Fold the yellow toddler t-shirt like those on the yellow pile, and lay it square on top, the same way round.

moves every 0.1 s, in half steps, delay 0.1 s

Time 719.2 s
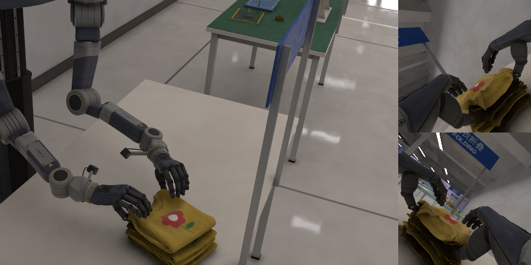C530 R484737541573566480563425482055t515510624i521580626m504580625r487581622l472583610e375714606 L505736565530567432473574561055t515489624i521420626m504419625r487420622l472418610e422714660

R483498508t499491500 L490498515
R478498509t499492500 L487496521t500507500
R474498510t499494501 L484496523t499506501
R470498512t500495500 L482494525t500497501
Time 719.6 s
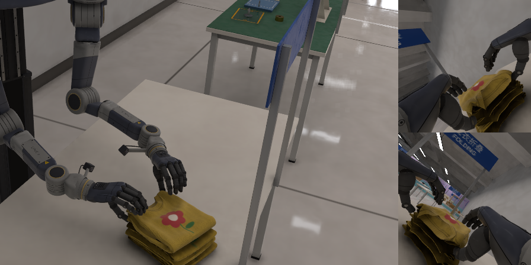C530 R480736543572566480564425482061t514504624i521581626m504580625r487581622l472583610e370715606 L503736569530567432473574561063t515497624i521420626m504419625r487420621l472418610e420716666

R469492510t500505500 L484492526t500491501
R470490509t501509500 L485490528t500490500
R471488510t500509500 L484488526
R473490509 L485488525
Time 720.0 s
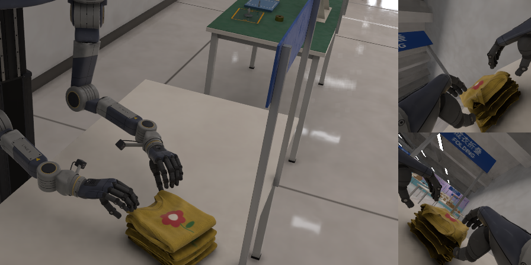C530 R474734545572566480564425482055t515510624i521581626m504580625r487581622l472583610e360717606 L499734575530567432473574561053t515488624i521420626m504419625r487420621l472418610e419717674

R473490506t500503500 L486488524
R476490506 L489490521
R479490506 L489492518
R487492504 L492494512
